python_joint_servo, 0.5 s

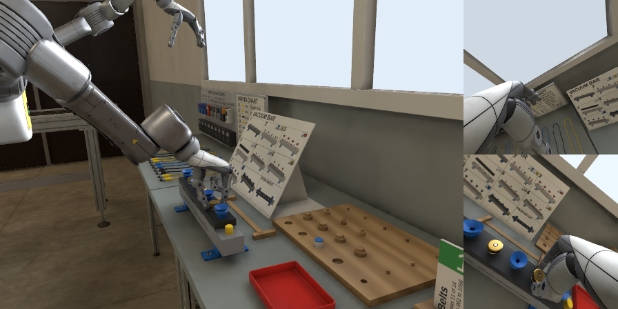R joints -1 101 -40 123 23 -33 87, 477 -526 93, 0 1 -100, 98 -20 0, 15, tips 15 28 134, 16 69 136, 7 48 68, -11 46 60. L joints 111 36 -67 69 -102 90 -124, 674 -29 506, 0 0 -100, -100 0 0, 104, tips 9 10 133, 25 -112 135, 6 -113 135, -11 -113 131. Torso joints 756. Camera 85 -1242 415, 51 82 -24, 84 -54 -5
right.servo_j([-0.020, 1.762, -0.704, 2.147, 0.393, -0.571, 1.522])
right.gripper.move(0.015)
right.move_thumb(0.015, 0.028, 0.134)
right.move_index(0.016, 0.069, 0.136)
right.move_middle(0.007, 0.048, 0.068)
right.move_ring(-0.011, 0.046, 0.060)
left.servo_j([1.936, 0.635, -1.162, 1.206, -1.784, 1.572, -2.164])
left.gripper.move(0.104)
left.move_thumb(0.009, 0.010, 0.133)
left.move_index(0.025, -0.112, 0.135)
left.move_middle(0.006, -0.113, 0.135)
left.move_ring(-0.011, -0.113, 0.131)
torso.move(0.756)

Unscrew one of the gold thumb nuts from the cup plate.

right.servo_j([-0.021, 1.762, -0.704, 2.147, 0.393, -0.570, 1.522])
right.gripper.move(0.031)
right.move_thumb(0.013, 0.016, 0.134)
right.move_index(0.016, 0.083, 0.135)
right.move_middle(0.007, 0.047, 0.074)
right.move_ring(-0.011, 0.043, 0.068)
